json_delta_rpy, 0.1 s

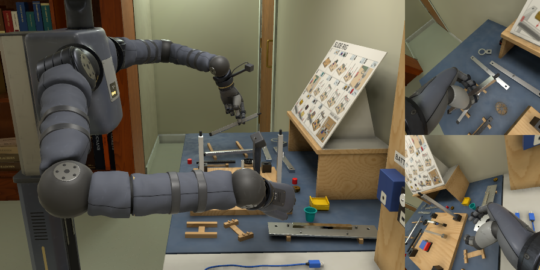R 520 -273 943, -16 87 -47, 97 4 -24, 36, tips 15 22 124, 24 72 125, 6 73 125, -10 40 66, -21 39 60. L 519 299 963, 14 -37 -92, -34 -89 31, 8, tips 15 -36 124, 23 -58 125, 6 -59 125, -10 -42 56, -22 -41 51. Base. Camera 362 -1112 1362, 1 95 -30, 100 -2 -2

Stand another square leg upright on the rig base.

{"left": {"position": {"x": 3.2, "y": -4.7, "z": 4.5}, "rotation": {"roll": -1.5, "pitch": -1.8, "yaw": -2.0}, "grip": 0.00}}
